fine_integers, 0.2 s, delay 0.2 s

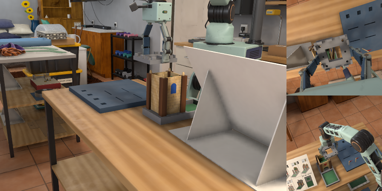R 561 28 1029, 0 -1 -100, -29 -96 1, 111. Base. Camera 1335 655 1183, -72 -63 -29, -66 75 1
56085,2811,102851,30991,-4675,77,11128,0,0,0

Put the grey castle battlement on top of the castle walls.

56909,8744,101828,31008,-4886,93,10182,-14,-18,-1
